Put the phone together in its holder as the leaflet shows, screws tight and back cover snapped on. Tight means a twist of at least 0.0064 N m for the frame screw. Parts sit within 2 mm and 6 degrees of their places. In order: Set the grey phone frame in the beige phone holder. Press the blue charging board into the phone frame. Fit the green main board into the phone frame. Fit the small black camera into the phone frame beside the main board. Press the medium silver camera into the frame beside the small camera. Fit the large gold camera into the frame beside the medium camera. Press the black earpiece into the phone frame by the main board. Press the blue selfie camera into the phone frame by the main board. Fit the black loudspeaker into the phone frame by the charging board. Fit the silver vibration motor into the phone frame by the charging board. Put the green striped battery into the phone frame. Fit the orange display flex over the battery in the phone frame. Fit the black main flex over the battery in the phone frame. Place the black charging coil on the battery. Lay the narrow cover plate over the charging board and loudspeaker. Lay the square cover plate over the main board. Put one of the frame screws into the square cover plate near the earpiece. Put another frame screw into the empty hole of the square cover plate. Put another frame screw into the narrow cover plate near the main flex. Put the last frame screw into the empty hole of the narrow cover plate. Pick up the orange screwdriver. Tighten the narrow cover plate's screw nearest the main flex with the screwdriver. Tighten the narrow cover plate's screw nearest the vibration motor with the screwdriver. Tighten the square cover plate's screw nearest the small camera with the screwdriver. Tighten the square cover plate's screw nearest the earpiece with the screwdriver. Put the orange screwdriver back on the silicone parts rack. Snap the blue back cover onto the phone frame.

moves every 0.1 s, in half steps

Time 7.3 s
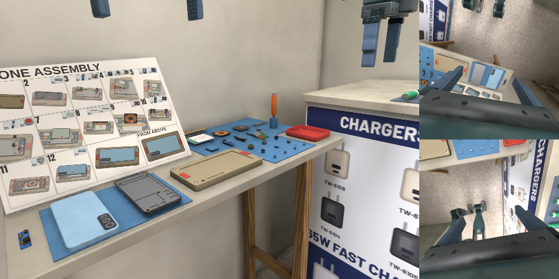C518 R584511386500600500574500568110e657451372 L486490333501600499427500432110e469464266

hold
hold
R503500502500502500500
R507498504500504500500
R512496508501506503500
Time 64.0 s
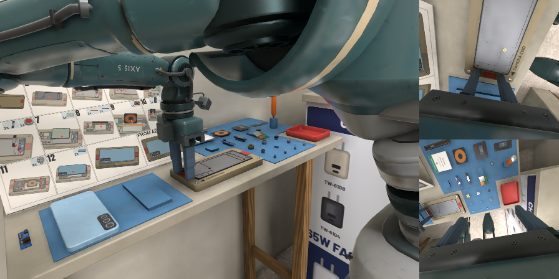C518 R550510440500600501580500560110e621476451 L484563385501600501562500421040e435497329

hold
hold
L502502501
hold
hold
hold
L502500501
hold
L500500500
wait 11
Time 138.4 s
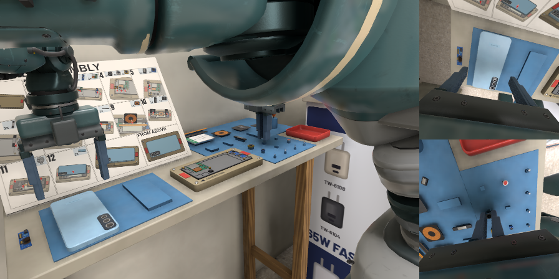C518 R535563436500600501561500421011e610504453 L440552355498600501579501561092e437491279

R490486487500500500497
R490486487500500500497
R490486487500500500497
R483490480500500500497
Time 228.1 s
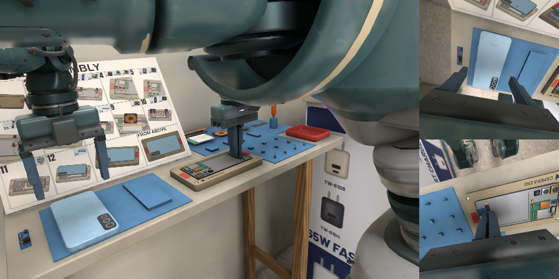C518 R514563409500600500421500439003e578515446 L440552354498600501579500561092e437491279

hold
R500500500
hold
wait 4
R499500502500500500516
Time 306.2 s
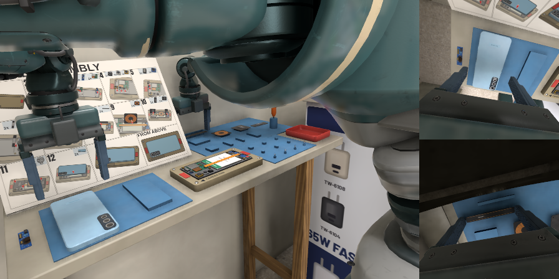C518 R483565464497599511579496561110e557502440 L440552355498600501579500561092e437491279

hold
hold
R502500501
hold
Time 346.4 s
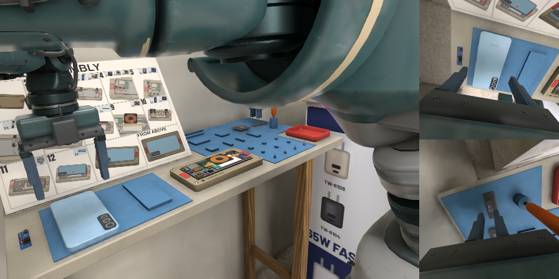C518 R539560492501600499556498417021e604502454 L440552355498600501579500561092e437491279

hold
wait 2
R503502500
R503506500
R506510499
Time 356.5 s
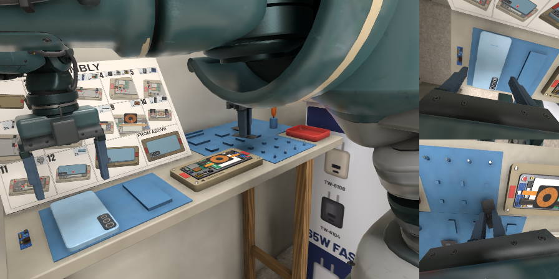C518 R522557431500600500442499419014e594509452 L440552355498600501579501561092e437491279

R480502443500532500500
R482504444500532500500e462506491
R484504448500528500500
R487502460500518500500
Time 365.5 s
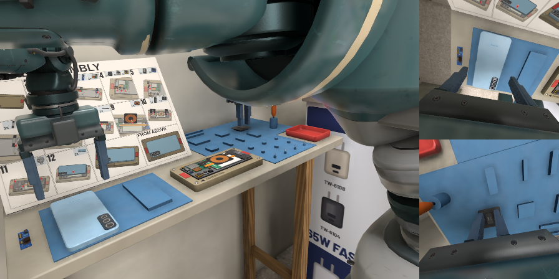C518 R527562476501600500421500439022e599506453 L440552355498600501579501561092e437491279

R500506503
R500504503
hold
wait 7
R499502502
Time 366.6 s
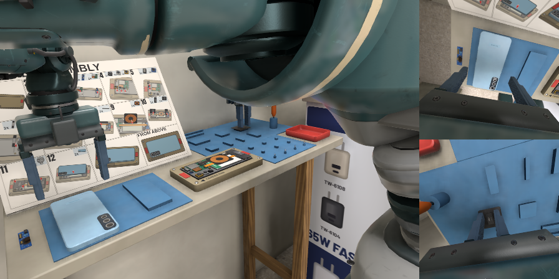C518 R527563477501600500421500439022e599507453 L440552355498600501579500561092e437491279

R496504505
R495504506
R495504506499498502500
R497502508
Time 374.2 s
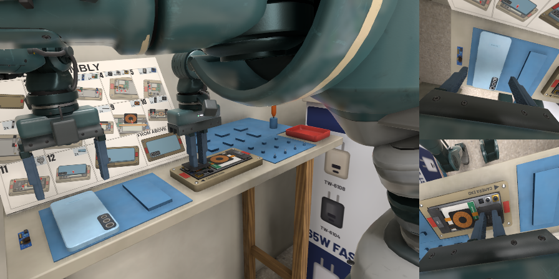C518 R491561393500600499421500438014e553513434 L440552355498600501579500561092e437491279

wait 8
R500502500
R500504500500502500500
R498506499
hold
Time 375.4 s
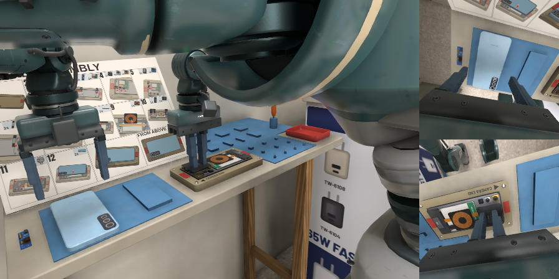C518 R491561393500600499421500439014e553514433 L440552355498600501579500561092e437491279

R500502500
R500502500
hold
R500502500
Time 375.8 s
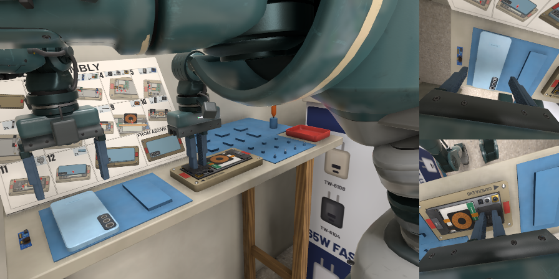C518 R491562393500600499421500439014e553514433 L440552355498600501579500561092e437491279

R500502500
hold
R500502500
hold
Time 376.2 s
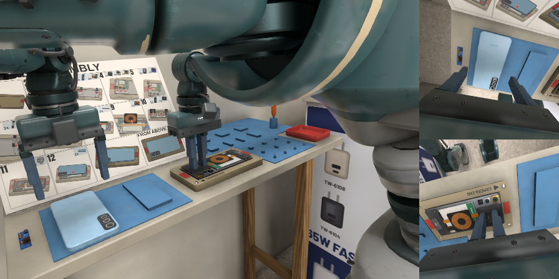C518 R491562393500600499421500439014e554514433 L440552355498600501579500561092e437491279

hold
hold
R500502500
hold
R500504500
R500500500
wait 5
R500500500500500500514
R500500500500500500507
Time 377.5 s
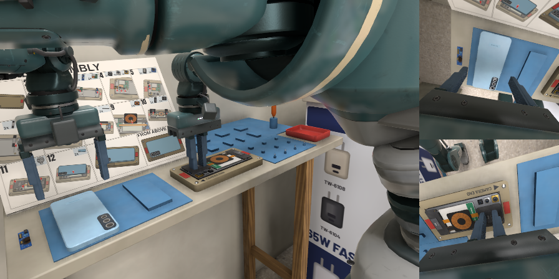C518 R491562393500600499421500439014e554514433 L440552355498600501579500561092e437491279

hold
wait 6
R500498500
R500494500
R500492500
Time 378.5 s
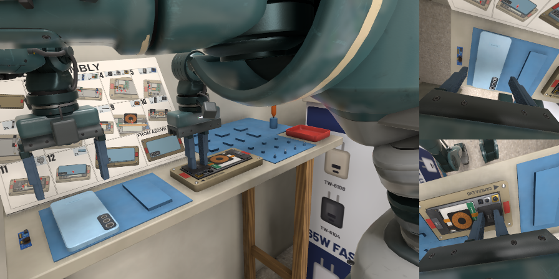C518 R491561393500600499421500439021e553514433 L440552355498600501579500561092e437491279

R500492500
hold
hold
hold
R500492500500500500491
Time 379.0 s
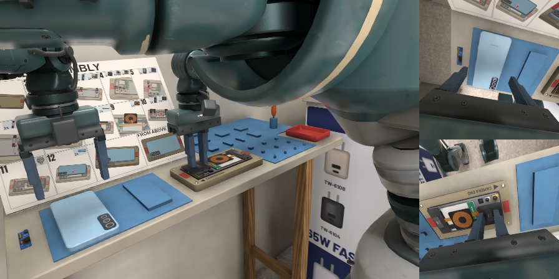C518 R491561393500600499421500439021e553513433 L440552355498600501579500561092e437491279

R502486501
R509488504
R520494507
R524496511
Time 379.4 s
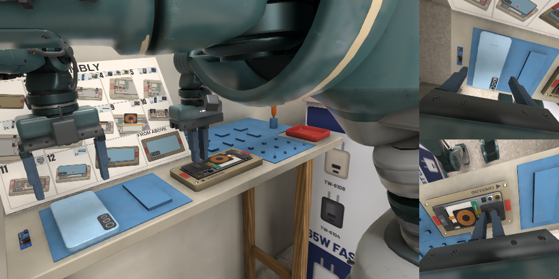C518 R493558394500600499421500439012e555512435 L440552355499600501579500561092e437491279

R526496509500498500500
R526498509500486500500
R527500508500474500500
R526500509500468500500
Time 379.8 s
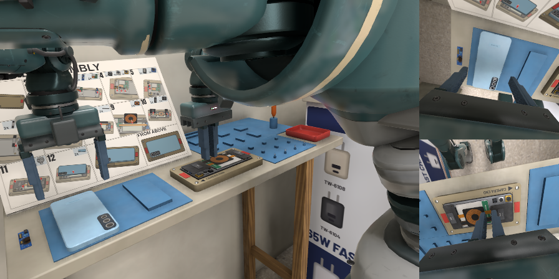C518 R498558396500600499427499432012e559512438 L440552355499600501579500561092e437491279

R526502509500468500500
R527502510500468500500
R527502510500468497500
R527500510500466497500
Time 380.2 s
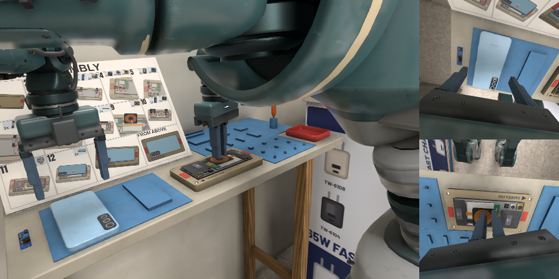C518 R503558398500600499443499418012e564511442 L440552355499600501579500561092e437491279

R527500510500466500500
R527500510500468500500
R527500510500468500500
R527502510500468500500
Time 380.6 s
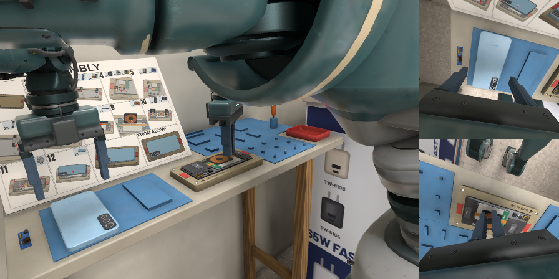C518 R509558400500600500467500406012e569510445 L440552355499600501579500561092e437491279

R527502510500468500500
R527500510500468500500
R524500511500468500500
R526502509500468500500
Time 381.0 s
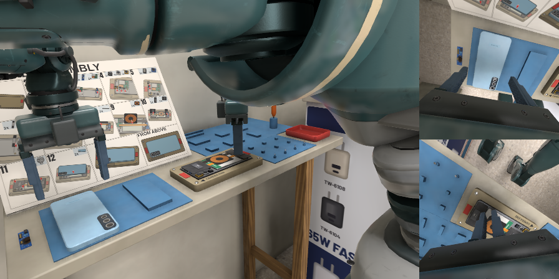C518 R514558402500600500491500400012e575509447 L440552355499600501579500561092e437491279

R527502510500468500500
R529502512500468500500
R528502509500466500500
R527502510501466498500
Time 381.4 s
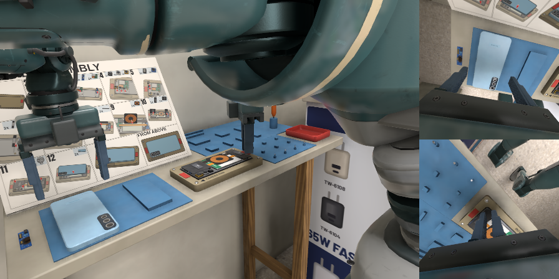C518 R520559404500600500515500401012e581508450 L440552355499600501579500561092e437491279

R526500512501468498500
R526500512500468500500
R527502510500468500500
R527502510500468500500
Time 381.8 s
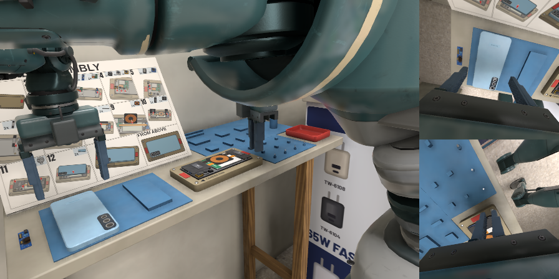C518 R526559406500600500538500408012e587507451 L440552355499600501579500561092e437491279

R526500509500468500500
R526500509500468500500
R527502510500470500500
R527508510498480499500
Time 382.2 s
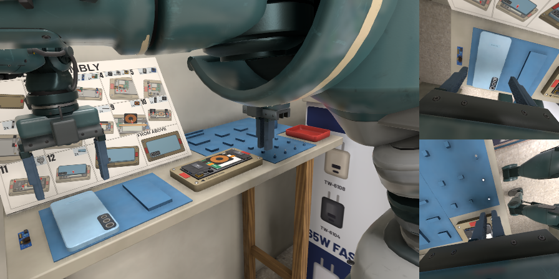C518 R531559408500600500559500419012e593506452 L440552355499600501579500561092e437491279

R526512509
R524516508
R521516508
R515512506
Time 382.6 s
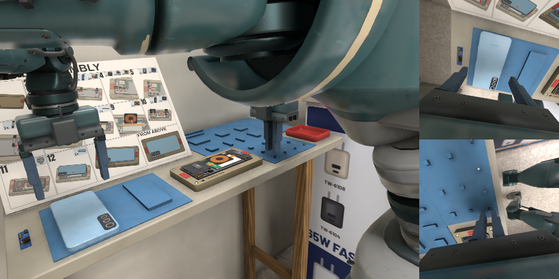C518 R536562410500600500561499421012e600506453 L440552355499600501579500561092e437491279

R508508503
R504506501
R503506500
R502504501
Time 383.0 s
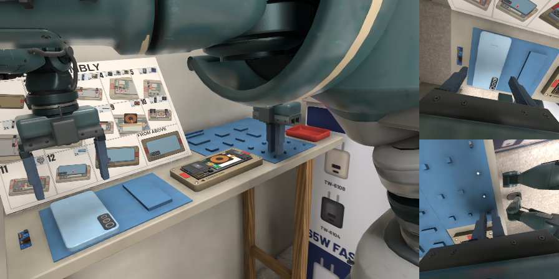C518 R538564410501600500561499421012e601507452 L440552355498600501579500561092e437491279

hold
hold
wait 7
R500502500
hold
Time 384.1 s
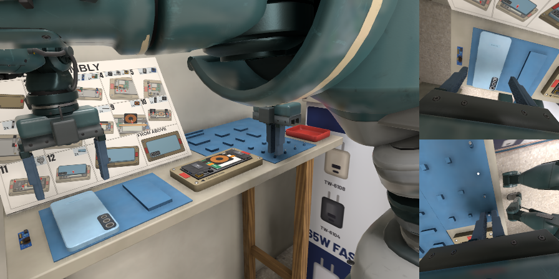C518 R538564410500600500561499421012e601507452 L440552355498600501579500561092e437491279

R500504500
hold
R498504499
hold
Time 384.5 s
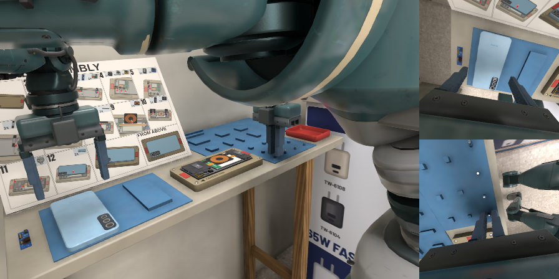C518 R538565410501600500561499421012e601507452 L440552355498600501579500561092e437491279

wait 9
R503500500
hold
R503502500
R502502501
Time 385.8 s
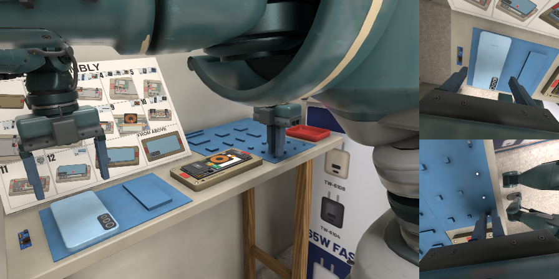C518 R538565410500600500561499421012e602508452 L440552355498600501579500561092e437491279

hold
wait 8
R497500500
hold
hold
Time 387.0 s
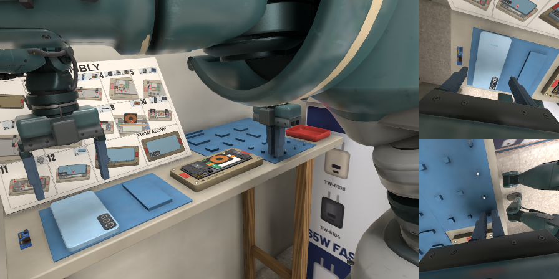C518 R538565410501600500561499421012e602508452 L440552355498600501579500561092e437491279

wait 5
R500500500500500500488
hold
hold
hold
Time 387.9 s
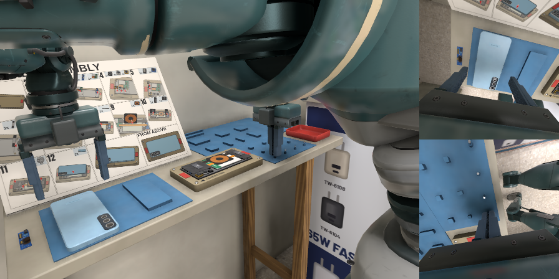C518 R538565410501600500561499421003e602508452 L440552355498600501579500561092e437491279

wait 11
R500498500
R502496501
hold
R502490501
R500484500
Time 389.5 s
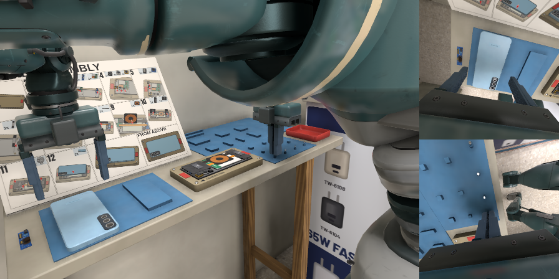C518 R538564411500600500561499421003e602507452 L440552355499600501579500561092e437491279

R494482498
R489486494
R486486495
R484486495
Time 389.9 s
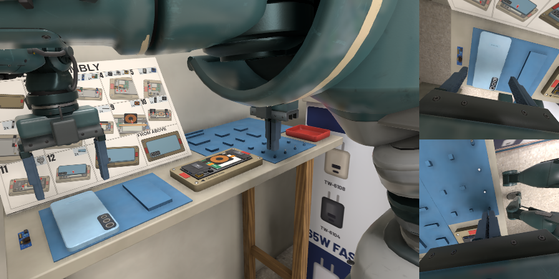C518 R536560410501600500561499421003e599506453 L440552355498600501579501561092e437491279

R478490493
R473494492
R472494491
R467496490
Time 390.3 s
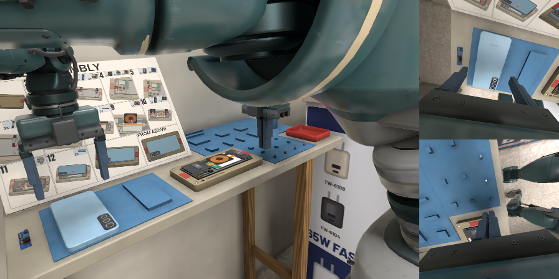C518 R530559408501600500561499421003e593506452 L440552355498600501579501561092e437491279

R455500487
R445502484
R438502483502500501500
R438500483
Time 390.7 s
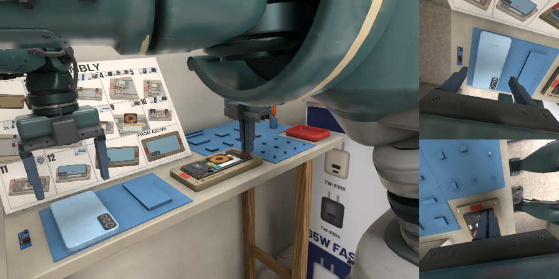C518 R518559405501600500561500421003e581507450 L440552355498600501579501561092e437491279

R439500485
R439498482
R439498482
R436498482
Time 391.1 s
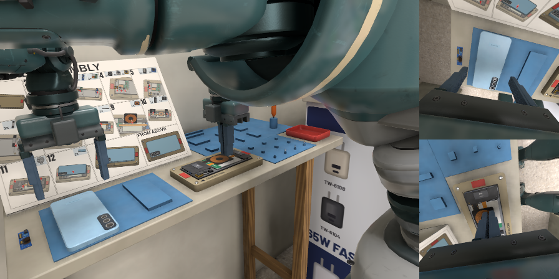C518 R505559401501600500561500421003e569507445 L440552355498600501579501561092e437491279

R436498482
R437498481
R437500481
R442502481
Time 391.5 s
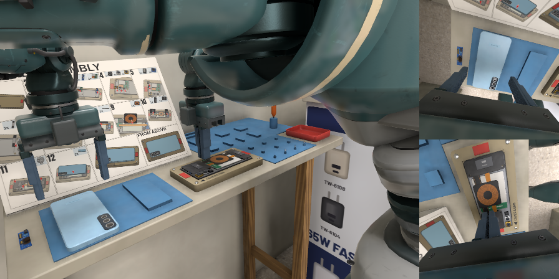C518 R491559397501600500561500421003e557506439 L440552355498600501579501561092e437491279

R456502485
R472504491
R479504494
R482506497
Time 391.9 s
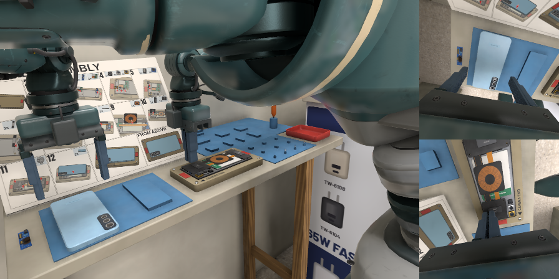C518 R485560395500600500561500421003e551506434 L440552355498600501579501561092e437491279

R487506498
R491506498
R494504498
R494502498
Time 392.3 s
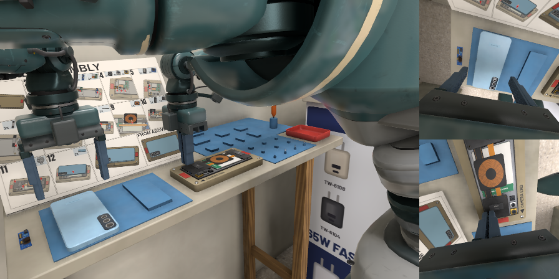C518 R483561395500600500561500421003e550506433 L440552355498600501579501561092e437491279

hold
hold
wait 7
R498500499
R494500498
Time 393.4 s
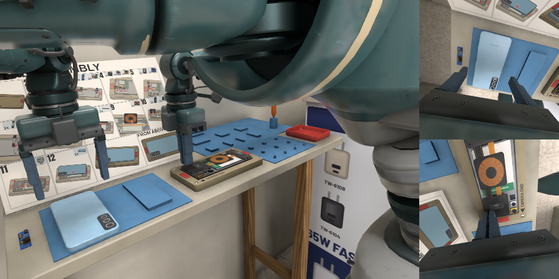C518 R483561395500600500561500421003e549506432 L440552355498600501579500561092e437491279

R491500496
R492502494
R495502496
hold
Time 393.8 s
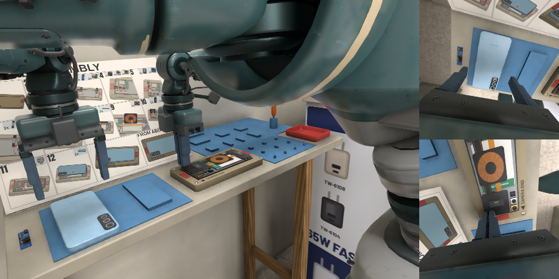C518 R481561394500600500561500421003e548506431 L440552355498600501579500561092e437491279

R498500499
R498502499
hold
hold
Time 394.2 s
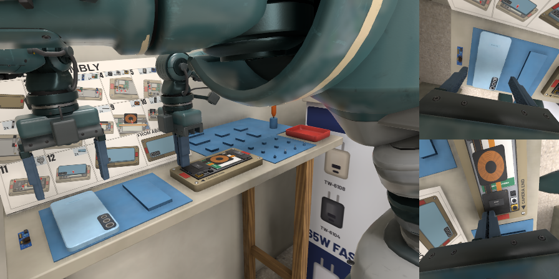C518 R481561394500600500561500421003e548506431 L440552355498600501579500561092e437491279

hold
R500502500
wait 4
R500502500
hold
